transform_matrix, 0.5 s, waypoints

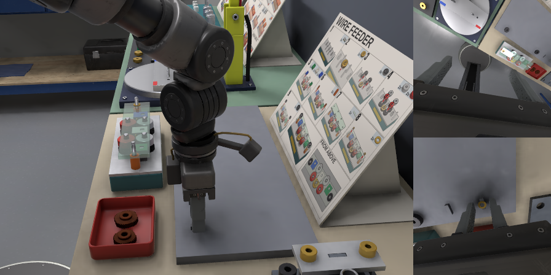R 402 -546 38, 0 0 -100, -28 -96 0, 28. L 457 -10 447, 0 0 -100, 0 -100 0, 110. Camera 196 -1110 504, 33 82 -47, 93 -38 -2
right matrix: 0.960 -0.280 0.001 0.402 -0.280 -0.960 0.001 -0.546 0.000 -0.002 -1.000 0.038; gripper: 0.028
left matrix: 1.000 0.000 0.000 0.457 0.000 -1.000 0.001 -0.010 0.000 -0.001 -1.000 0.447; gripper: 0.110

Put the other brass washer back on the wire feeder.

right matrix: 0.960 -0.280 0.001 0.402 -0.280 -0.960 0.001 -0.547 0.000 -0.002 -1.000 0.034
left matrix: 1.000 0.000 -0.001 0.457 0.000 -1.000 0.001 -0.010 -0.001 -0.001 -1.000 0.447
